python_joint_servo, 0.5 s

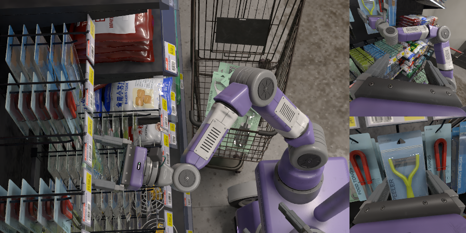R joints 7 32 51 95 29 -68 105, 625 -65 1356, 95 -16 28, -17 -99 1, 92. L joints -24 -45 -4 127 34 50 122, 234 88 1316, 51 -82 -26, -85 -52 -3, 94. Torso joints 183. Camera 448 274 2379, -2 -39 -92, -100 5 0
right.servo_j([0.125, 0.557, 0.893, 1.660, 0.512, -1.182, 1.837])
right.gripper.move(0.092)
left.servo_j([-0.423, -0.784, -0.077, 2.225, 0.588, 0.865, 2.126])
left.gripper.move(0.094)
torso.move(0.183)

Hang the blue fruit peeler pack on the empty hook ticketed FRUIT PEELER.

right.servo_j([0.088, 0.541, 0.904, 1.538, 0.581, -1.095, 1.734])
right.gripper.move(0.086)
